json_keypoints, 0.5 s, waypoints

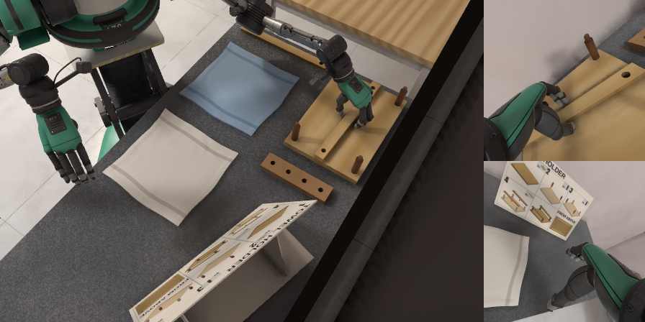R 455 -199 213, 0 0 -100, 100 0 0, 96, tips 15 -12 123, 21 106 124, 4 106 125, -13 107 122, -28 104 102. L 554 511 38, 2 1 -100, -90 -43 -3, 42, tips 15 -18 124, 24 -76 126, 6 -76 125, -10 -40 66, -21 -39 60. Base. Camera 1093 -113 1077, -46 23 -86, 46 89 0
{"right": {"points": [455.1, -199.1, 332.7, 397.0, -198.9, 212.7, 513.0, -199.0, 212.6], "thumb": [15.0, -11.9, 123.1], "index": [21.1, 105.6, 124.2], "middle": [4.0, 106.2, 125.3], "ring": [-12.5, 106.7, 121.6], "little": [-28.2, 104.3, 102.2]}, "left": {"points": [551.5, 509.6, 158.2, 526.2, 497.7, 37.4, 582.7, 524.3, 39.1], "thumb": [14.9, -18.3, 124.3], "index": [23.5, -76.0, 125.6], "middle": [6.2, -75.5, 125.0], "ring": [-9.9, -40.3, 66.1], "little": [-21.4, -39.2, 59.6]}, "base": [0.0, 0.0, 0.000]}

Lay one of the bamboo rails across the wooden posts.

{"right": {"points": [455.6, -198.6, 333.3, 397.5, -198.5, 213.3, 513.5, -198.6, 213.2]}, "left": {"points": [551.5, 509.4, 153.6, 534.3, 501.6, 33.0, 574.3, 520.4, 34.2], "thumb": [15.8, -32.5, 122.7], "index": [23.5, -66.4, 124.7], "middle": [6.2, -67.4, 124.1], "ring": [-9.9, -40.3, 63.1], "little": [-21.4, -39.2, 56.6]}, "base": [-0.1, -0.1, 0.000]}
